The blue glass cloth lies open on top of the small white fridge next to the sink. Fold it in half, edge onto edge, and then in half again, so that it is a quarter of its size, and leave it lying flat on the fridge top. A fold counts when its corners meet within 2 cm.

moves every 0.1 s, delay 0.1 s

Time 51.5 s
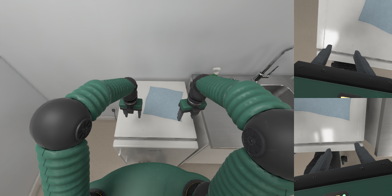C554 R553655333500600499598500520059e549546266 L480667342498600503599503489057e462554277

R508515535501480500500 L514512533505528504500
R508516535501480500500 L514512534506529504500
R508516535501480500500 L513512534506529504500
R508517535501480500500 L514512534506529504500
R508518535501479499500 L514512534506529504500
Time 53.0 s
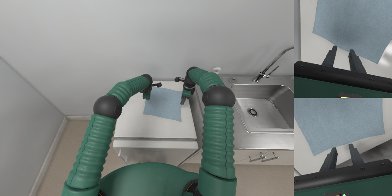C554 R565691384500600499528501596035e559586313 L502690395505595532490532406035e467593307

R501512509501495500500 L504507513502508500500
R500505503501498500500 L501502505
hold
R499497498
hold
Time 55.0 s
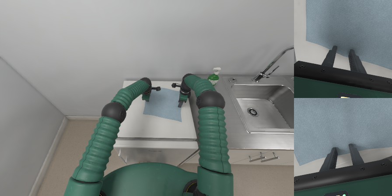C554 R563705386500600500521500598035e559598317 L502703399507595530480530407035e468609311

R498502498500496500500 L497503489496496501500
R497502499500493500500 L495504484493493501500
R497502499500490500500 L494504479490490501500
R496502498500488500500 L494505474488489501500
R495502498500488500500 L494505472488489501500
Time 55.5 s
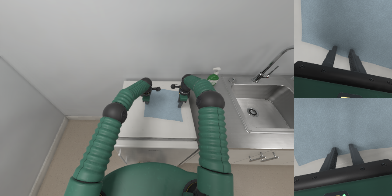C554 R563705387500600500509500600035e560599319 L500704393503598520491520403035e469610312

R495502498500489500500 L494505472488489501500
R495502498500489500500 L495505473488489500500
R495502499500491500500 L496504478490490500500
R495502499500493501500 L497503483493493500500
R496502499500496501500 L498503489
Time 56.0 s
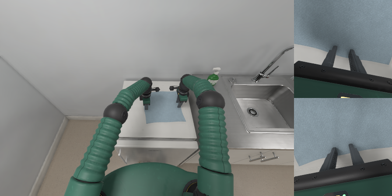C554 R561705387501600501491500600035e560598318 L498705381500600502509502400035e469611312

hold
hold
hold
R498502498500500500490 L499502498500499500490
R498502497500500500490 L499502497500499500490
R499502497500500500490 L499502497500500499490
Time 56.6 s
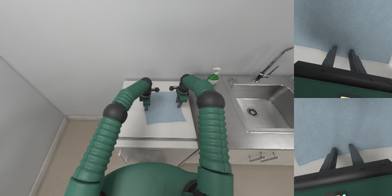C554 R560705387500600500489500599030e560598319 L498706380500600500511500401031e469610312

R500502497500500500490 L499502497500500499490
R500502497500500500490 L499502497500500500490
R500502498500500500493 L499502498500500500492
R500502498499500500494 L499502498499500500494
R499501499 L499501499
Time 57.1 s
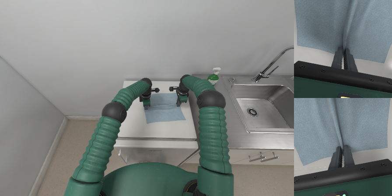C554 R560705386500600501489499599008e560597318 L498706379500600501511501401008e468608312

R499496499 L499495499
R500490499 L499490499
R500489499 L499490498
L499493497
R499497497
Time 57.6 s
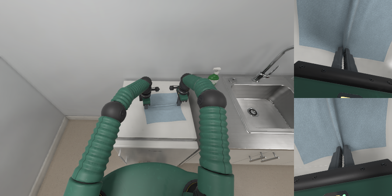C554 R560703386500600500489500599008e560596317 L498704378500600500511499401007e468607311

hold
hold
hold
R499498499
R499494500501500500500 L499495499501500500500
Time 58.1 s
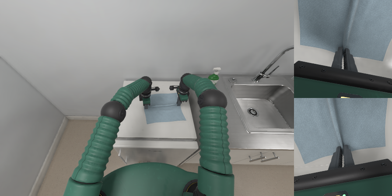C554 R560703385500600500489500599008e560595317 L498703378500600500511499401007e468606311

R499484501502500501500 L499484501503500500500
R499472503504500501500 L498472503504500500500
R498462504505500500500 L498462505505500501500
R497456506506500500500 L498457506505500501500
R497454508506500501500 L498455507506500501500
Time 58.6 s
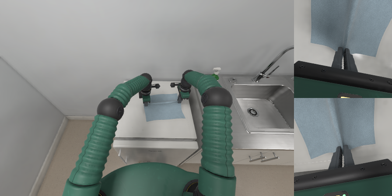C554 R560693387500600505489495599008e560588314 L498693380500600505511505401007e467598309

R498455508505500501500 L498455507506500500500
R498455507504500501500 L498455507504500500500
R499465500503500500500 L499465500503500500500
R501491485 L501491485
R502514472 L502514472
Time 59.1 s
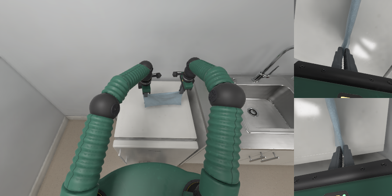C554 R560671391498599514489486598008e560577307 L498672384499599514511514402007e466586304

R503524466 L503525466
R503526465 L503527464
R503527464 L503527464
R503527464 L503526465
R503527465 L503527465
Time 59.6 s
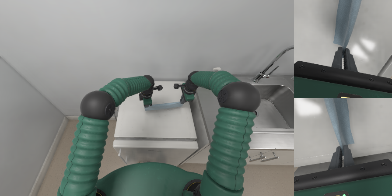C554 R561683375499599514489486598008e562569301 L500683368499599514511514402007e466576299

R503528466 L503528466
R503527468 L502527467
R502524471 L502524470
R502518475 L502518476
R501511482 L501511483
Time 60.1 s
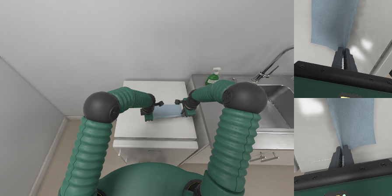C554 R563698358499599514489486598008e564569300 L501698351499599514511514402007e470574296

R500504491 L500504490
hold
hold
R499498499 L499499500
hold
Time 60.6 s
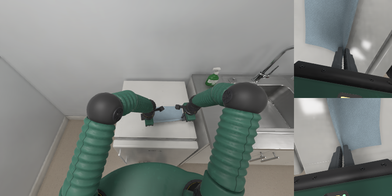C554 R564702354499599514489486598008e564569300 L502701347499599514511514402007e472574296

hold
R499499498500500500513 L499499498500500500513
R499501496 L499501496
R500503492 L500503493
R501503488 L500503488
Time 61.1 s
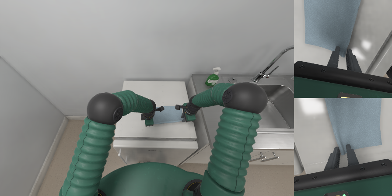C554 R564702353499599514489486598021e564569300 L502702346499599514511514402020e472575296

R502501482 L501501481
R501497478500501500500 L502498476
R497486483500509501500 L500488479499500500500
R491475492499518501500 L498478485498500500500
R484473501498525501500 L495474488497500500500
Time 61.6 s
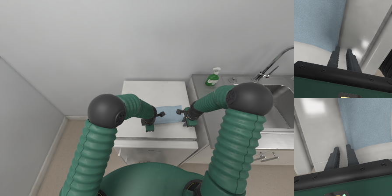C554 R564702346499599514491486599021e564565297 L503703338499599514511514402020e474571292

R479477507497528502527 L493475487497500500500
R477482510497529502500 L491476487497500500500
R476486512497529502500e470501503 L491477486497500500500
R475489513498529502500e471504505 L490478486497500500500
R474491514498529501500 L488479486497500500500
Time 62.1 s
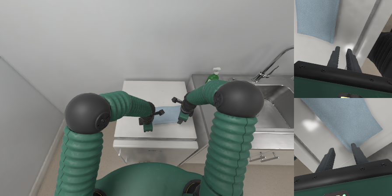C554 R554691349501600510542491590048e551561294 L500689331499600509511509401020e467562285

R475492514498529501500 L488480485497500499500
R475494515498529502500 L487480485497500499500
R474497515498529502500 L486481485497500500500
R474499515498529502500 L486481485497500500500
R476503515498528502500 L486482485497500500500
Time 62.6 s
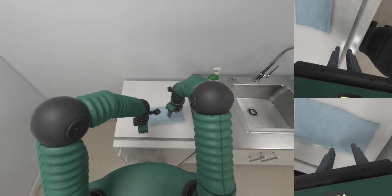C554 R541688357502600504583496556048e539565298 L494679324500600505511505401020e460555277

R478506514498527502500 L486483485497500500500
R484510510498523502500 L487486487497500500500
R490511506499518501500 L490489490
R495508502500511501500 L495493494
hold
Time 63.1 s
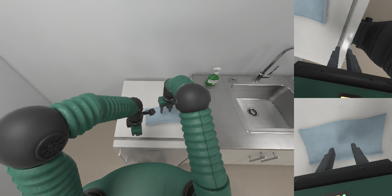C554 R532692364500600500599500515048e531573304 L487671318500600501511501401020e456550269

hold
L500499499
hold
hold
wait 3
R501508499 L500498500
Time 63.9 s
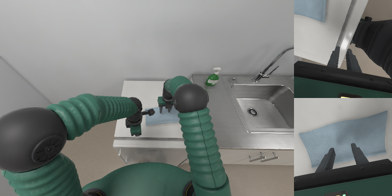C554 R531693364500600500599500511048e531574304 L487671317500600500511500401020e456549268

R502518499
R502524499500499500500
R501522500 L500499499
R501517499
R500512499501500500488
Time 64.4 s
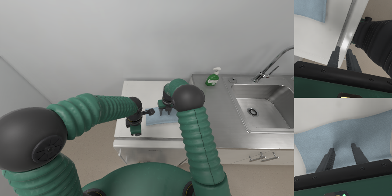C554 R532702364500600500599500512048e531579308 L487671317500600500511500401020e456549268

hold
R500501500500500500485
R500501500
R500501501500500500490
R500501501500500500490
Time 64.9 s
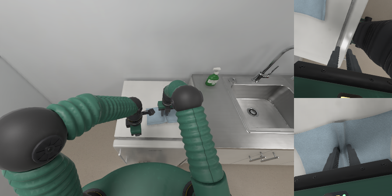C554 R532705365500600500599500512025e531581309 L487671318500600500511500401020e456549269

R500501500500500500493
R500501501500500500493
R500501501500500500495
hold
R500500500
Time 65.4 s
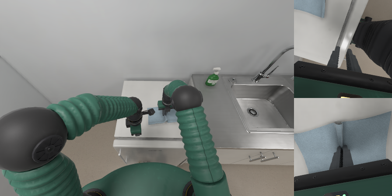C554 R532705365500600500599500512005e531582310 L487671318500600500511500401020e456549269

R500494500
R500489500
R500490499
R500494498
hold
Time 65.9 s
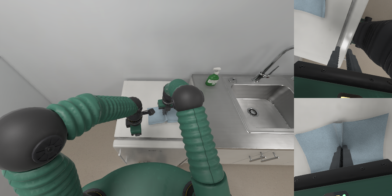C554 R532702365500600500599500512004e531580308 L487671317500600500511500401020e456549268

hold
hold
R491489498
R483479496
R475470495
R472465494
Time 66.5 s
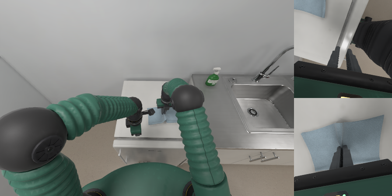C554 R530700365500600500599500512004e530577306 L487671317500600500511500401020e455549268

R472461494
R475460495
R481457496
R488456497
R495461498499500504500
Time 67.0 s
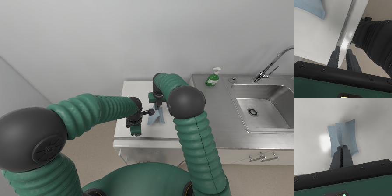C554 R517681363500600500599500512004e526568297 L487671317500600500511500401020e456549268

R502473499499500508500
R513498501498500511500
R523521502498500512500
R530531503498500513500
R533530503499500513500e531516523
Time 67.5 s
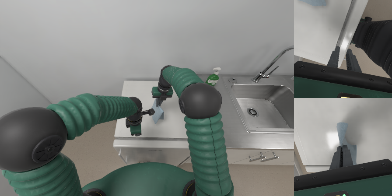C554 R519672363486599498598514512004e534565297 L487671318500600500511500401020e456549268

R535527503499500514500e534519522
R535526502499500513500e537523522
R534526503499500513500
R533527503499500513500
R532527503499500513500
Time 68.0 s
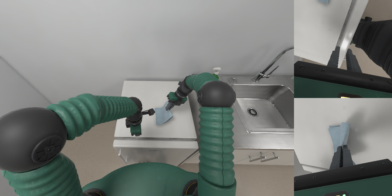C554 R535686365466594495593535512004e552575307 L487671317500600500511500401020e456549268

R530525502499501512500
R525520502499501508500
R519514501500500504500
R510506500
hold
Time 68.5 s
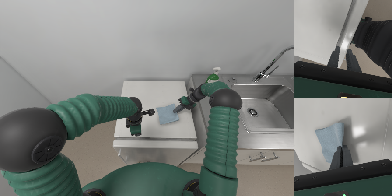C554 R551700367448585493584553510004e568591314 L487671317500600500511500401020e455549268

hold
hold
hold
R501499499500500500516
R502500499
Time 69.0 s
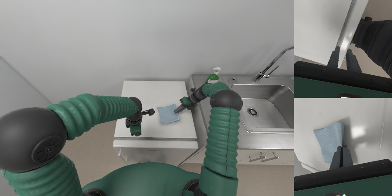C554 R552700367448585494584553511004e569592314 L487671317500600500511500401020e455549268

R505501499
R510501500
R517501501
R522497502500500500530
R519485499501500497500
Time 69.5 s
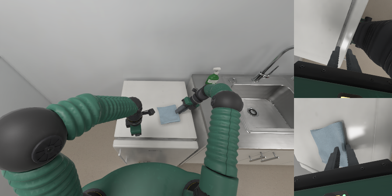C554 R557701367448585493584553510020e571594314 L487671317500600500511500401020e455549268

R515472496501500493500
R510460492502500488500
R508455488502500484500
R506454484502500483500
R504457482501500483500
